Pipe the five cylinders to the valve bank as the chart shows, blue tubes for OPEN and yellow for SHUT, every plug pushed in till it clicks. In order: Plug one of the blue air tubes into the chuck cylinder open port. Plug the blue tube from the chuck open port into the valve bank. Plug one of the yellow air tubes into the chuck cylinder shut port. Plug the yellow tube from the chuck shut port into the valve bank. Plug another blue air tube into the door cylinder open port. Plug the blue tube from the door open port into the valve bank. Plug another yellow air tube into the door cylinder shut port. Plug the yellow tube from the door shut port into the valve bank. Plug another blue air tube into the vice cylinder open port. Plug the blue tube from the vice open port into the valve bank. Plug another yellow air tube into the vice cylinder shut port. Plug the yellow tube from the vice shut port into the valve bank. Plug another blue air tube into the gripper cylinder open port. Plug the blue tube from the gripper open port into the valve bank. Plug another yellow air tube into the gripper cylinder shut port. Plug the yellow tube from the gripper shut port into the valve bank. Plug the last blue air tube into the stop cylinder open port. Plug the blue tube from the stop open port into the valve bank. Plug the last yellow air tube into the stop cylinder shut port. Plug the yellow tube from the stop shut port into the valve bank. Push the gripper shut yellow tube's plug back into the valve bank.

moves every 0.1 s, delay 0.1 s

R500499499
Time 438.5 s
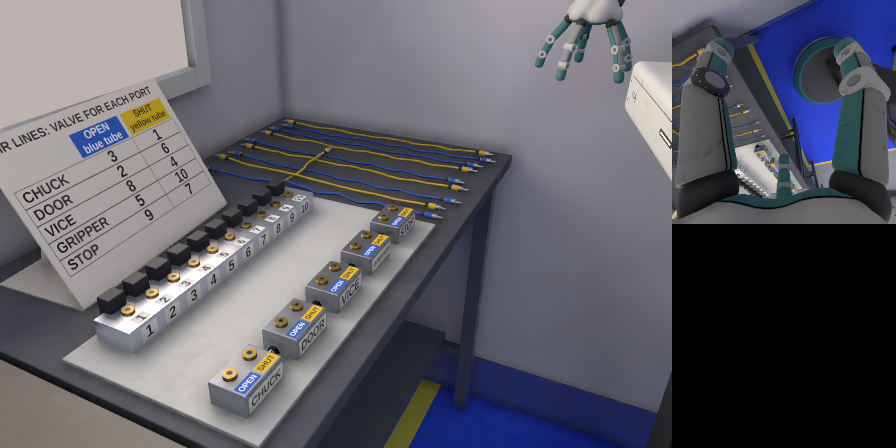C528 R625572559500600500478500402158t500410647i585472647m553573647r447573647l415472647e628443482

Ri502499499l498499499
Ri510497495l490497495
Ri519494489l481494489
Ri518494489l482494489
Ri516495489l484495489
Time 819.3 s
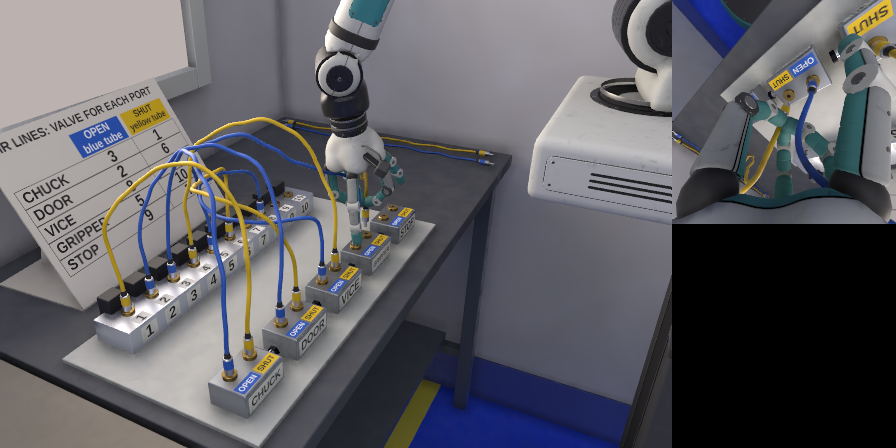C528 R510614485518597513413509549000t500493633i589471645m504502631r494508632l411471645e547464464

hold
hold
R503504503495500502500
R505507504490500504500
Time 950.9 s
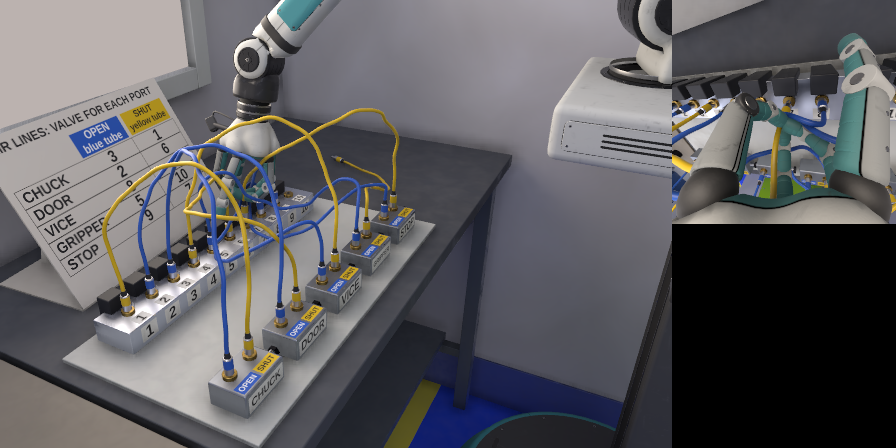C528 R455617497484598485599516499000t500493633i589471645m504503631r494508632l411471646e542489493

R502504500
R502504501
R502505501
hold
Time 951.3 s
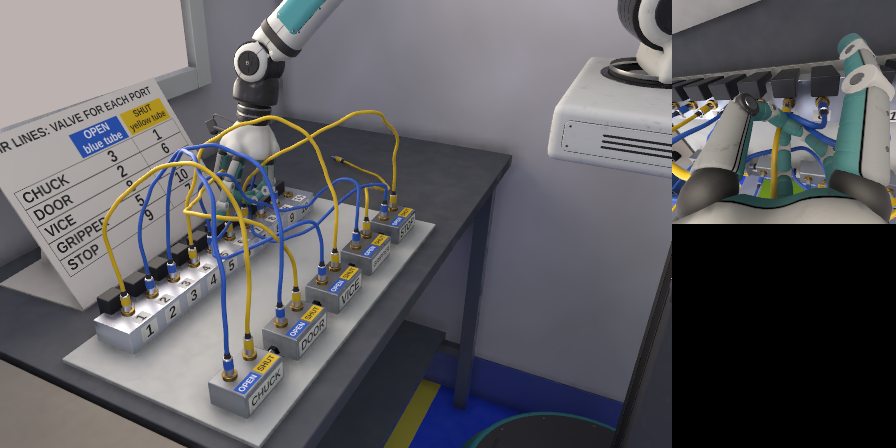C528 R455618497484598485599516499000t500493633i589471645m504503631r494508632l411471646e542490493

R502504500
hold
hold
hold
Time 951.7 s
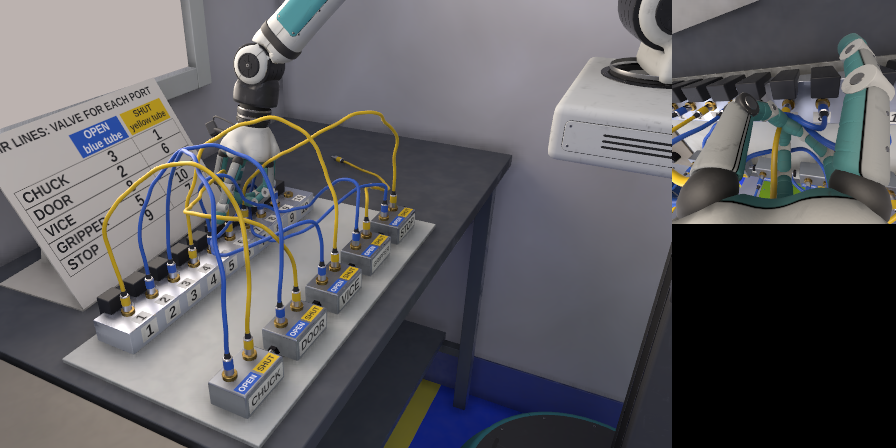C528 R455619497484598485599516499000t500493633i589471645m504503631r494508632l411471646e541491494

R503504500
R503508500
R503510500
R503511500
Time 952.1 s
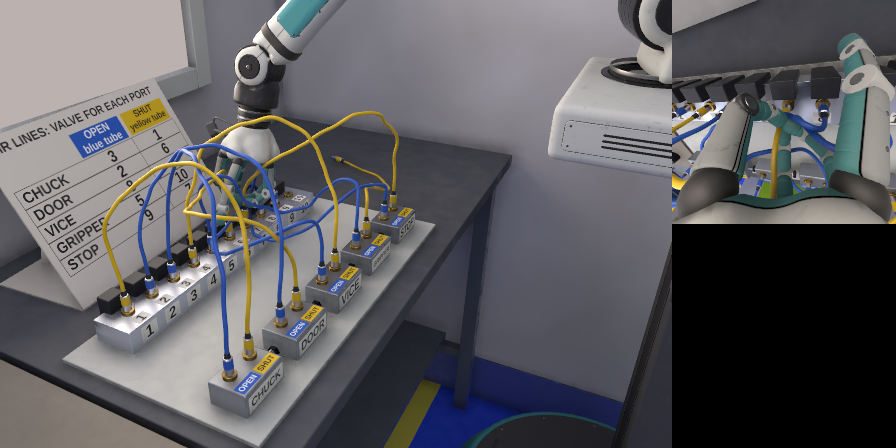C528 R455620497483598485599517499000t500493633i589471645m504503631r494508632l411471646e541491494

R503513500
R504514500
R503512500
R504510500
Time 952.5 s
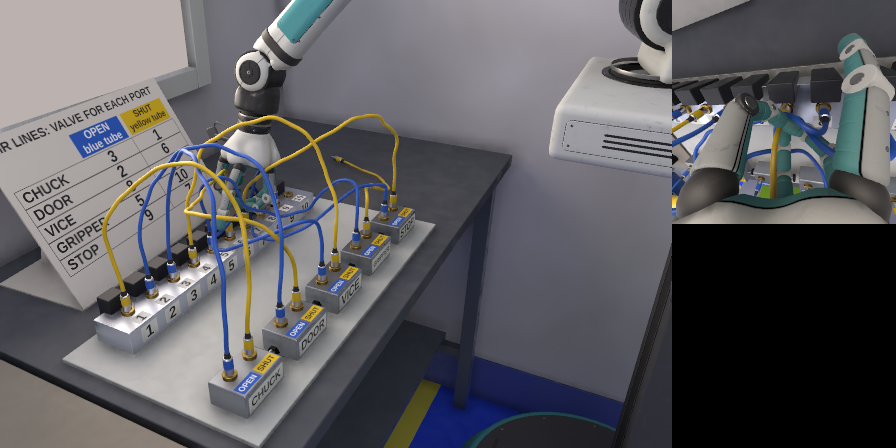C528 R455622497483597485599517499000t500493632i589471645m504503631r494508632l411471646e540493494

hold
hold
R503506500
R503502500
R502499500
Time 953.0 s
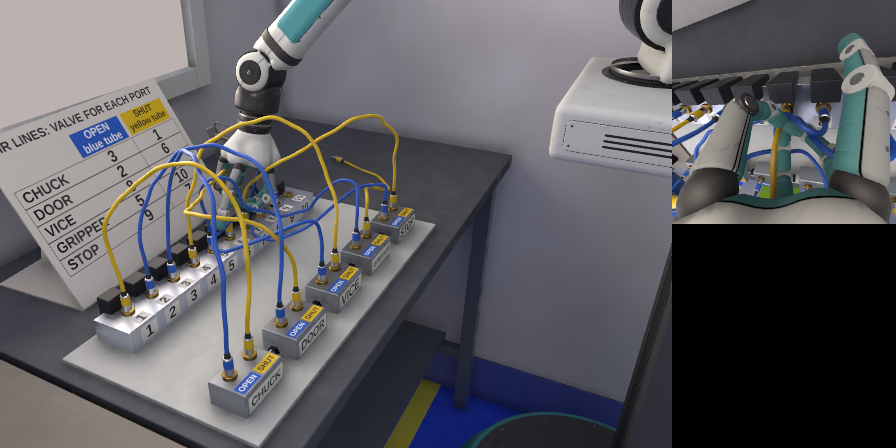C528 R455622497483597485599517499000t500493632i589471645m504503631r494508632l411471646e540493494

R502497500
R502498500
R502498501
hold
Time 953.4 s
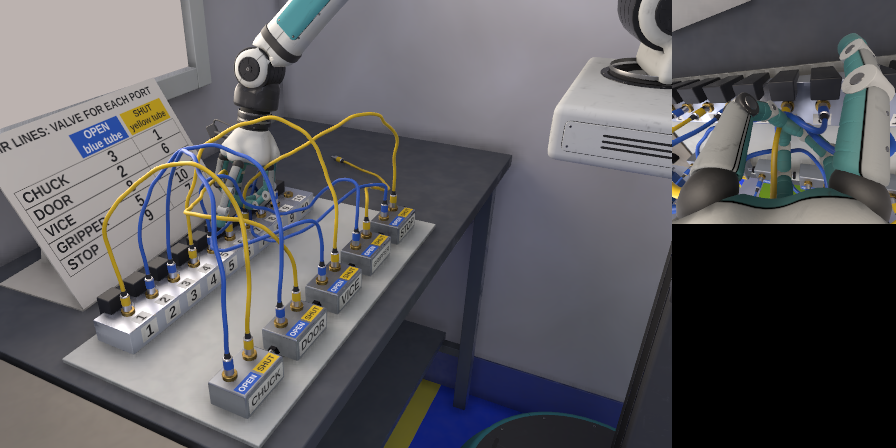C528 R455621497484598485599516499000t500493633i589471645m504503631r494508632l411471646e541492494

R501499500
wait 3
Rm492491489
Rt500509490i506498497m496497493r506491492l494498497
Rt500493498i516495491m505509501r498503498l487496492
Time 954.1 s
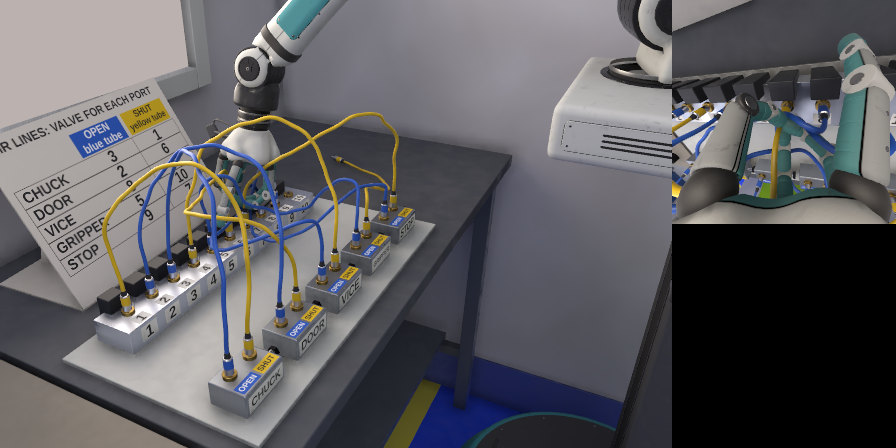C528 R455621497484598485599516499000t500493633i589471645m504503631r494508632l411471645e541492494

Rt500482500i517495489m513520505r492511501l482494489
R501498501t500483501i516495489m512518503r492512500l487496491
Rt500481502i511497491m511516501r490514501l488496490
Rt500485502i507498494m507511499r492511501l492497493
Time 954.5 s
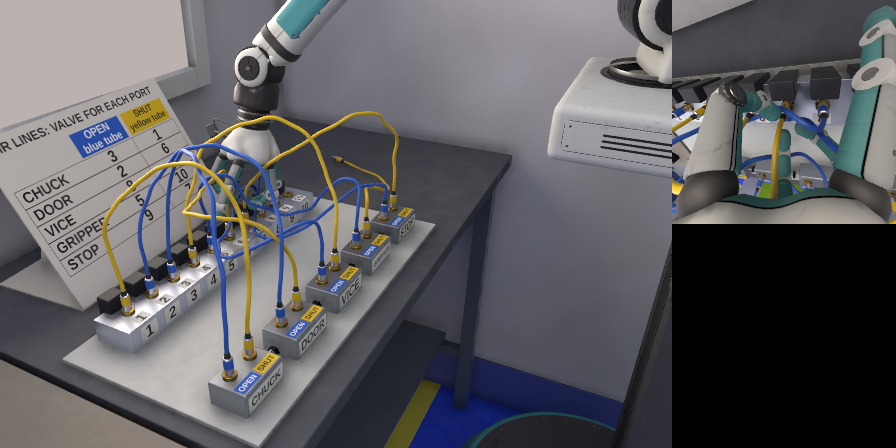C528 R455620497484598485599516499029t500479631i609465633m514519633r487518632l394466635e541492494

Rt500487502m505508500r496506501l494498495
Rt500498501m504505500r500500501
R502499500t500504500m502502500r502498500
Rt500506500m501500501r502498500
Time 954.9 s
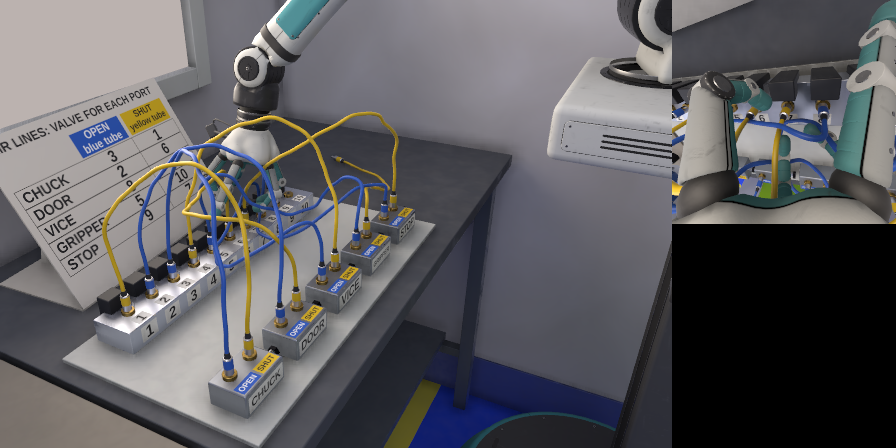C528 R455621497484598485599516499049t500467633i610464632m519528632r482524633l387463629e541492494

Rm500498501r501498500
Rm500497501r500499500
Rm499497501
Rm499497501
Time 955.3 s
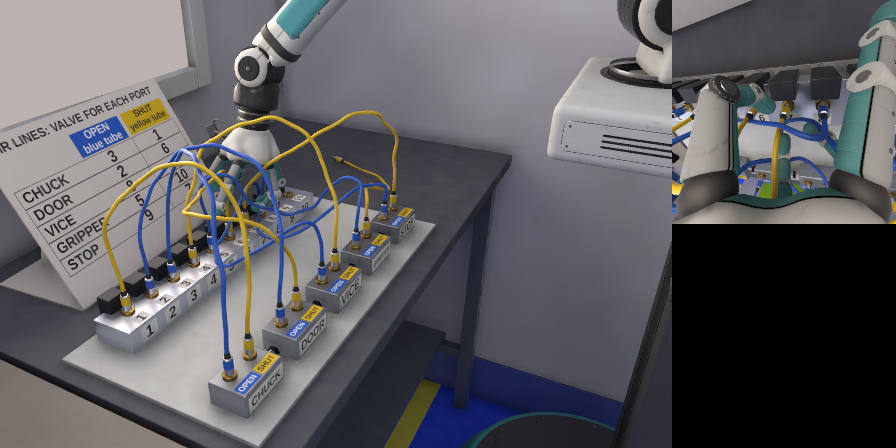C528 R455621497484598485599516499043t500471633i610464632m519525632r484522633l387463629e541492494

hold
R502498501m499498500
R502497501
R501496500
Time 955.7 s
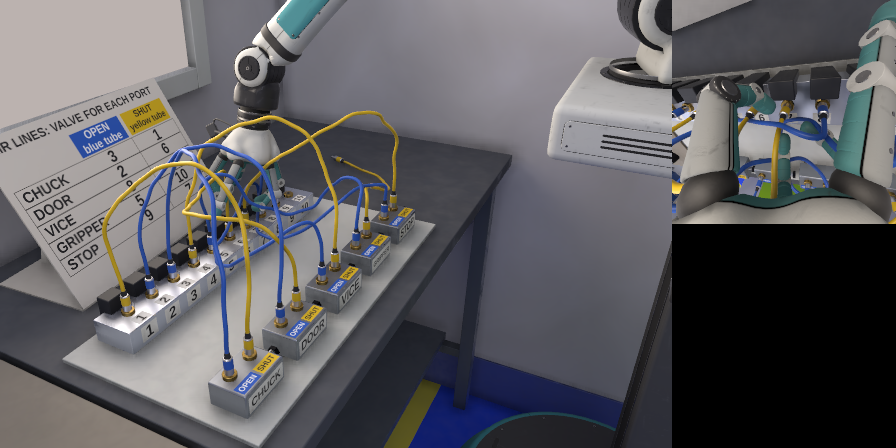C528 R455620497484598485599516499040t500471633i610464632m517522633r483522633l387463629e541491494

R501493501500499500500
R502489502501499499500
R503483505503497496500
R504478508506494494500
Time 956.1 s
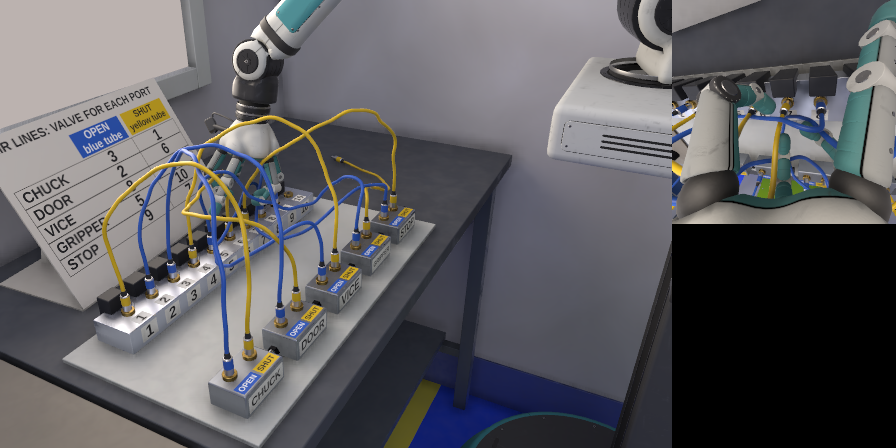C528 R455617498486598486599514501040t500471633i610464632m516522633r483522633l387463629e542490493

R504475511508492492500m500501500
R504473512510492490500
R504472512512492489500
R504471511512492489500
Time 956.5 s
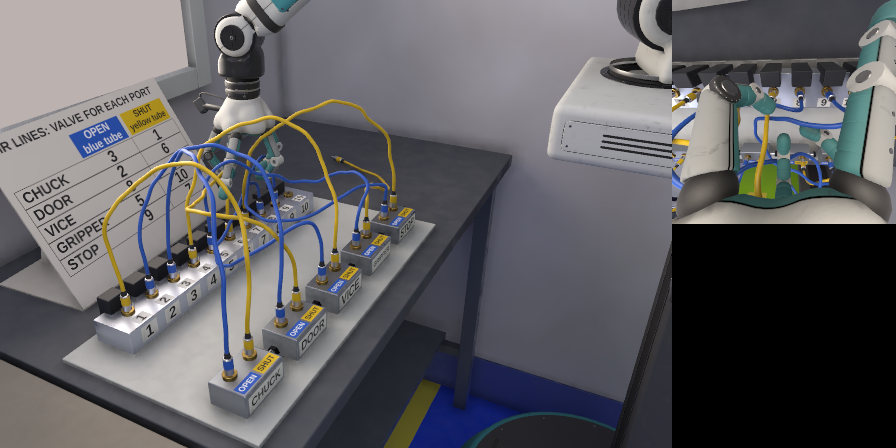C528 R457606503500600499599500513040t500471633i610464632m516523633r483522633l387463629e542488492

R504471511512492490500r500501500
R504473510512493490500
R503482506507496493500
R502493502503498497500
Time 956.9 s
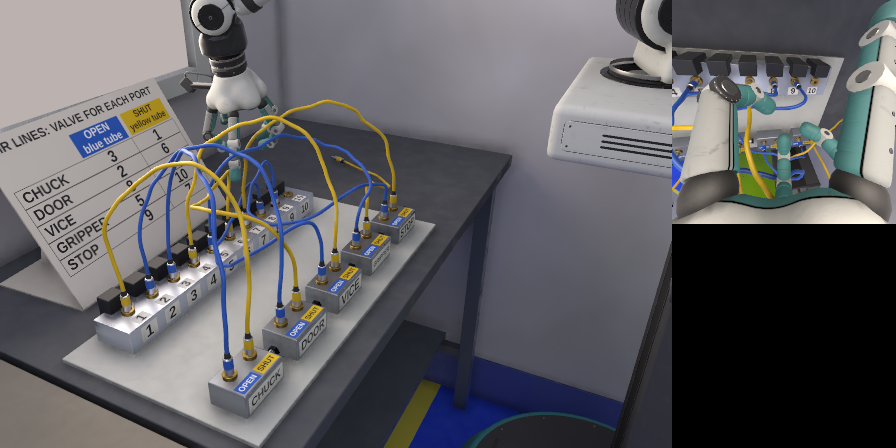C528 R458595508514598517596482522041t500471633i610464632m516523633r483523633l388463629e542489488

hold
hold
hold
hold
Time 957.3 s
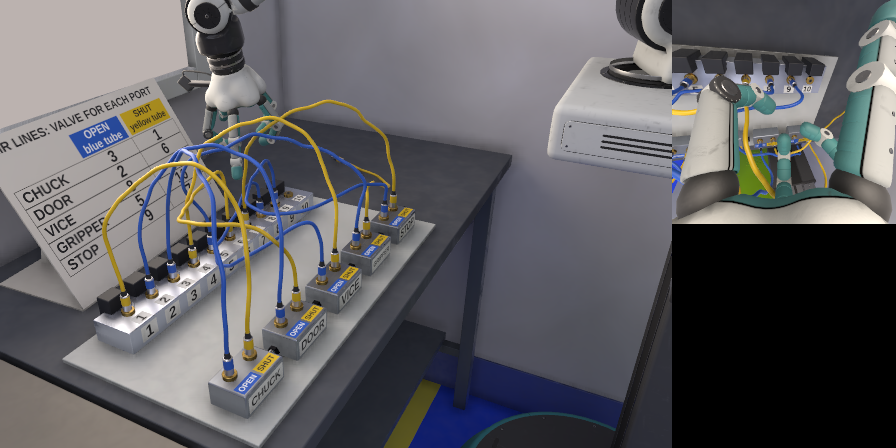C528 R458594508515597519595481523041t500471633i610464632m516523633r483523633l387463629e541489488

hold
hold
hold
hold
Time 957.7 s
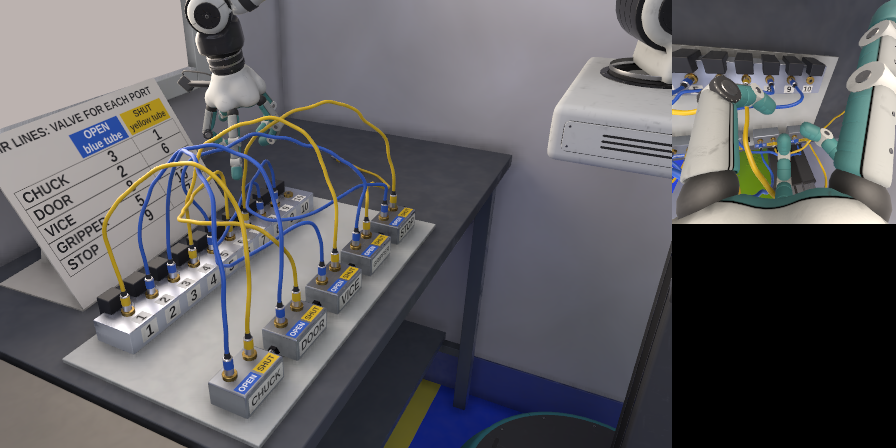C528 R458594508515597519595481523041t500471633i610464632m516523633r483523633l387463629e541489488

hold
R504488508504498498500t500504500m498497500r502497500
R506476515507496496500t500506500m497496500r503496500
R506466516507496499500m497496500r503496500
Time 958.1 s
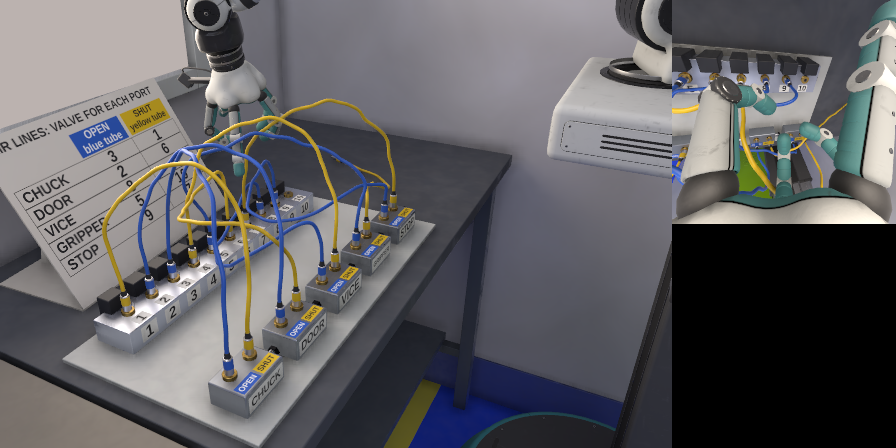C528 R459591510517596523594478524037t500474633i610464632m515522633r484522633l387463629e541489487

R507461516505497503500t500501499m499499499r501499499
R511457517501497507500t500503497i501499499m498497498r502497498l503501502
R515459520498497509500t500500499i503499497m500499500r500499500l500500499
R521468530494497508500t500502500i502499498m499498500r501498500l501500500
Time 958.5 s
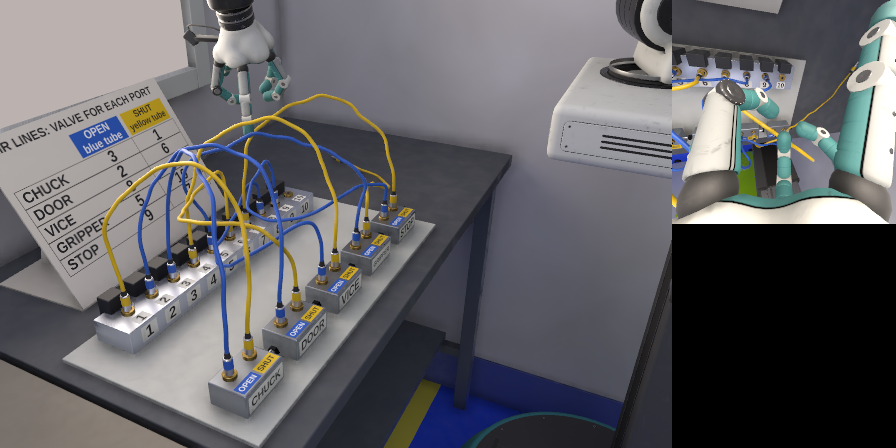C528 R462574518509596528594483528029t500478631i610464632m513518632r487518632l389464631e549477488

R527479539490498505500t500503499i499500501m498497499r502498499l503501503
R531487547487498503500t500504498i495502504m497496498r503497498
R533493550486498502500t500499501i503499497m501501501r500501501l498500499
R532501549487497501500i504499496
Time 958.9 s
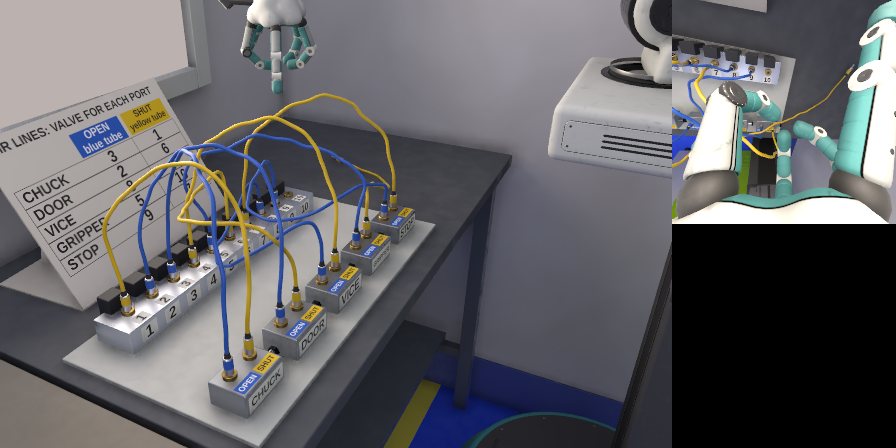C528 R473566535501599512594495533022t500481630i608465634m511515631r489516631l391464632e562465497

R529510547490495501500
R524523544494494500500
R520533542498493500500
R518538541500492500500
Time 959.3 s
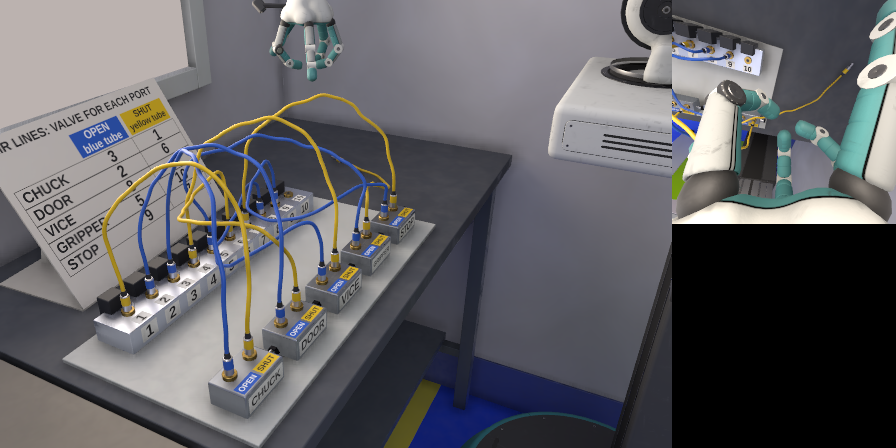C528 R485573556500600499591500541028t500478632i612464629m513518633r487518632l388464630e566466509

R518540541500491500500
R518541540500491500500
R517541540501491500500
R517540539501491501500
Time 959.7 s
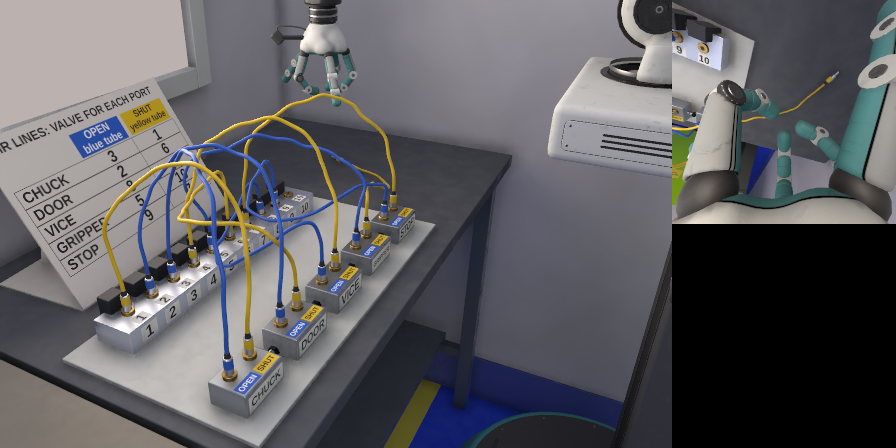C528 R492591574500600499585500553028t500478632i613464629m513518633r487518632l388464630e563475521

R517540538501492501500
R515540533501493500500
R513540527501495500500
R510539521
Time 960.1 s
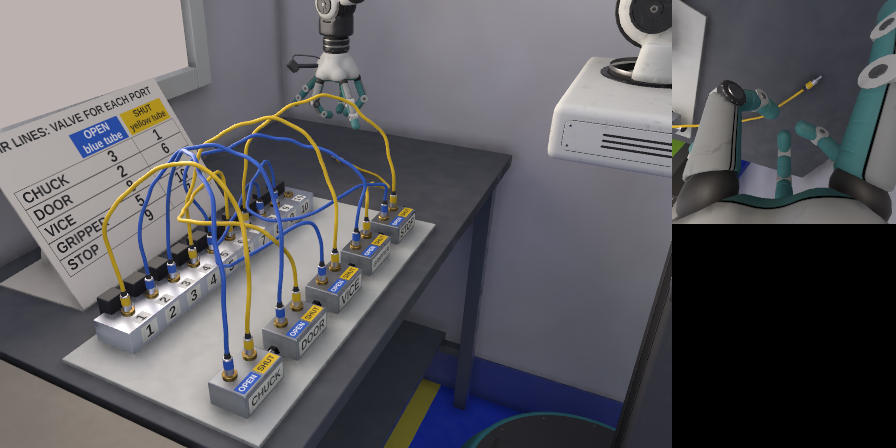C528 R498610590500600499578500563028t500478632i613464629m513518633r487518633l388464630e561488532

R509538517
R508537515
R507534514
R505521508
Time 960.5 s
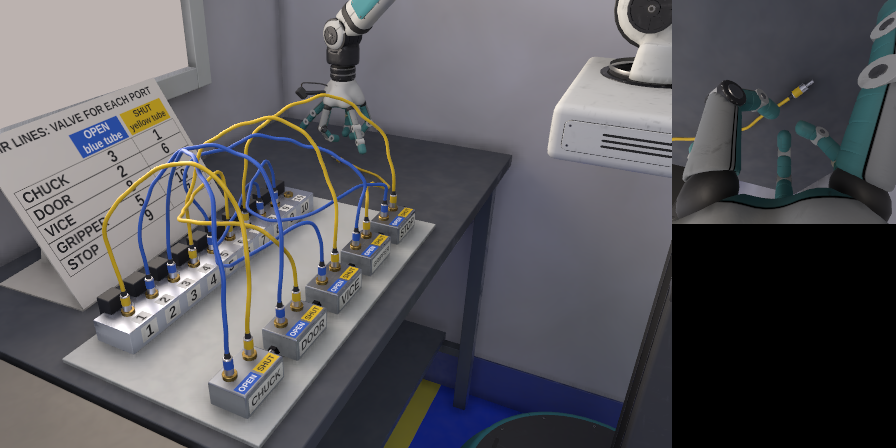C528 R502627598500600499577500563028t500478632i613464629m513518633r487518633l388464630e560502539

R503507502
hold
hold
hold
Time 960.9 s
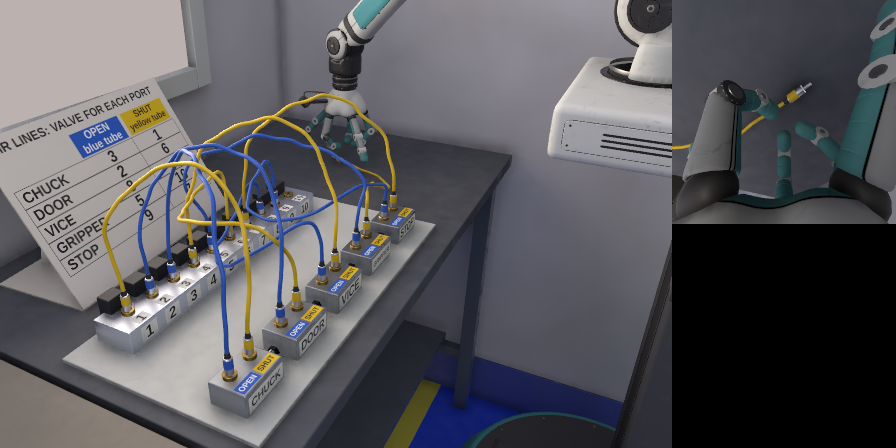C528 R503631599500600500577500563028t500478632i613464629m513518633r487518633l388464630e560507541

hold
hold
hold
R500499499
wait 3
R503512499500496500500
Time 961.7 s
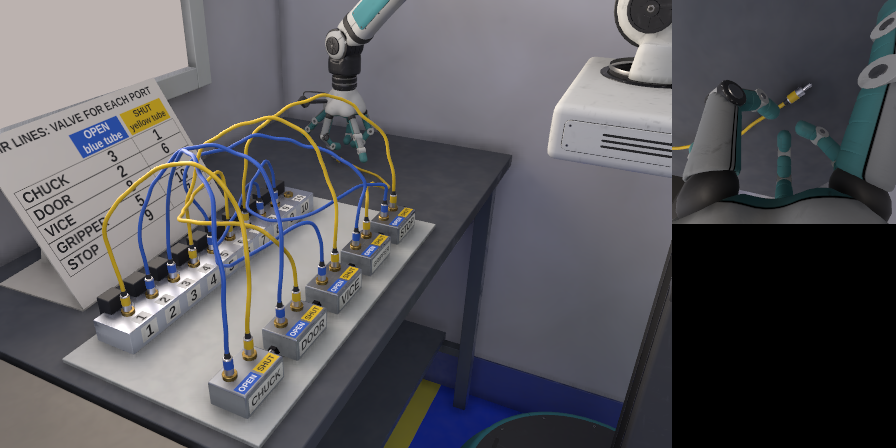C528 R502631599500600500577500563028t500478632i613464629m513518633r487518633l388464630e560507541

R504524498500494500500
R503524499500495500500
R502516499500497500500
R502511499
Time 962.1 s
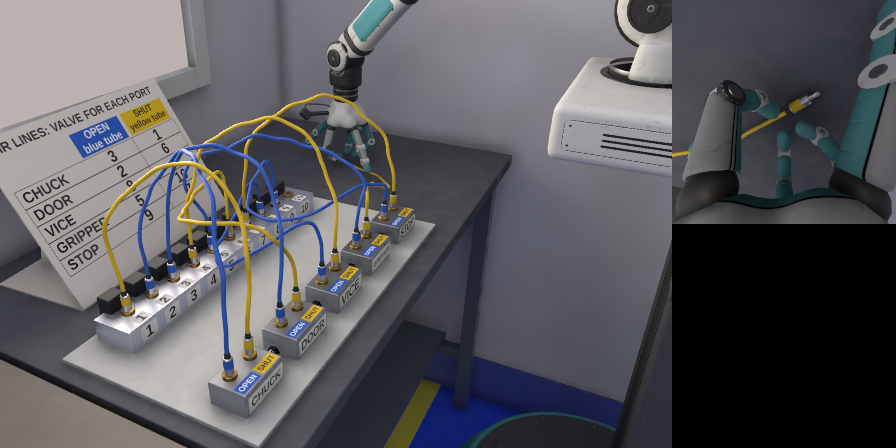C528 R503639599500600500573500568028t500478632i613464629m513518633r487518633l388464630e559512542

R501507499
R501504499
hold
hold
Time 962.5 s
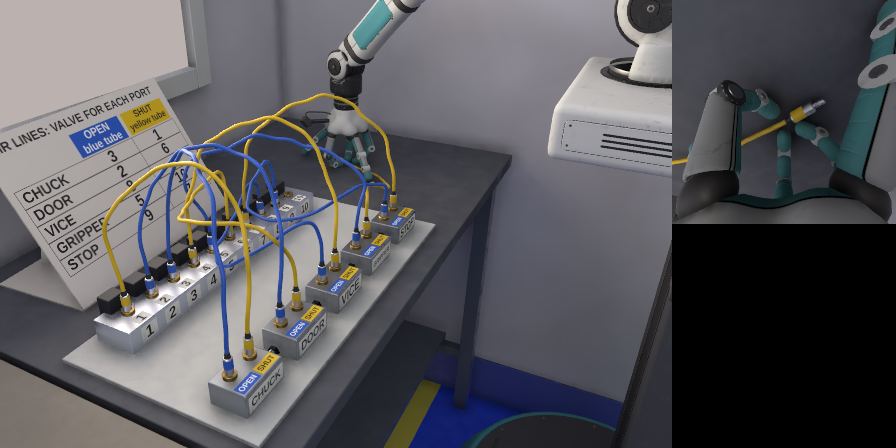C528 R503643598500600500573500569028t500478632i613464629m513518632r487518632l388464630e558515542

Rt500503500m498498500r502497500
R501501499t500505500m497496500r502496500
Rr502496500
Rt500504501m498496501r502496501
Rt500504501m498497501r503497501
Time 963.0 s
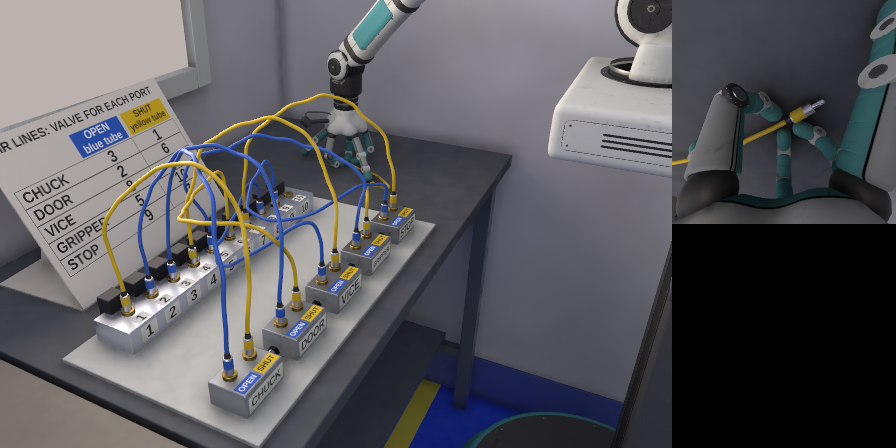C528 R503643599500600500572500569020t500483632i613464629m510515632r489515632l388464630e558515542

Rt500504501m498497501r503497501
R501501499t500505500m497496500r503496500
Rt500505500m497496500r503496500
Rt500505500m497496500r503496500
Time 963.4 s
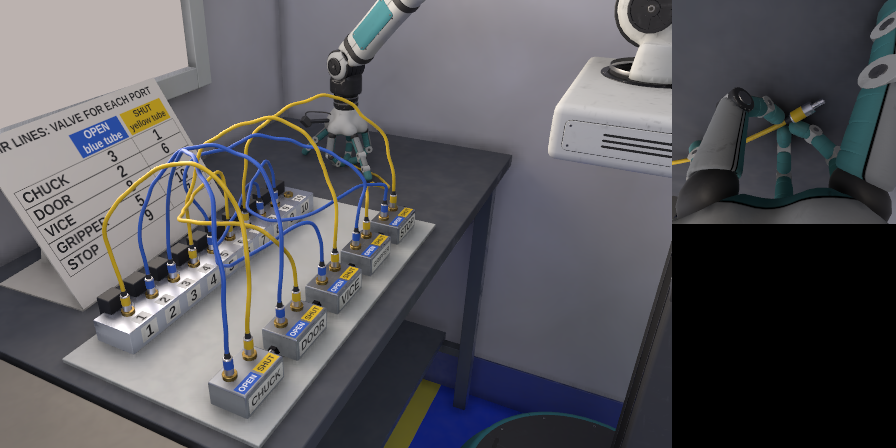C528 R503643599500600500572500569009t500488632i613464629m508511632r493510632l388464630e558515542

Rt500505500m497496500r503496500
Rt500500499m497496500r502498500
Rt500500499m496495500r501500499
Rt500504497m498497497r503497497
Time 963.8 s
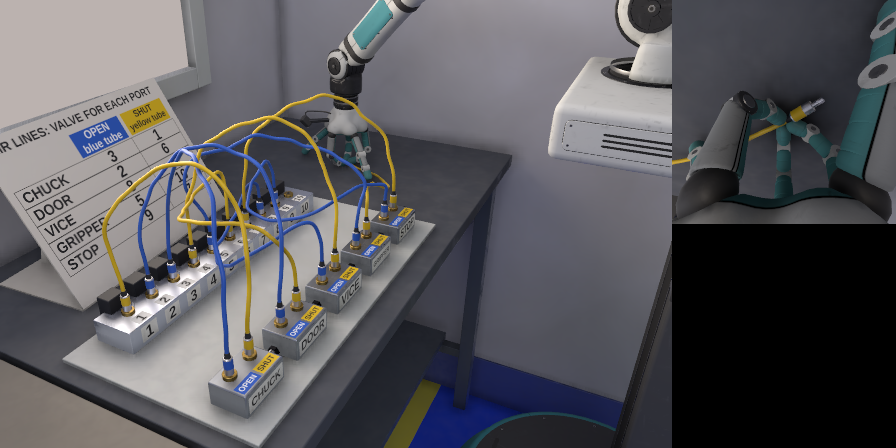C528 R503642599500600500572500569005t500490634i613464629m506509634r493509634l388464630e558515542

Rt500509495i496501504m497496495r505495495l504501503
Rt500512492i494502505m495494493r506492493l506502505
Rt500511492i494502505m494493493r507491493l506502505
R502497499i494502505l506502505
